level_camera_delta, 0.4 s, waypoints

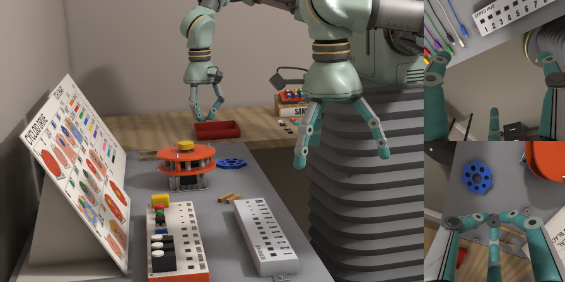R -44 358 1786, 0 100 0, -100 0 -4, 19, tips 0 -19 146, 15 8 145, -15 8 145. L 184 286 1078, 0 100 0, -21 0 98, 142, tips 0 82 147, 71 -41 147, -71 -41 147. Base. Camera 494, -1 23 97, 100 6 0

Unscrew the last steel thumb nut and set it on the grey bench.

R495576560500576500486t500509496i491493495m508495496 L500500501500500500500 B500500500
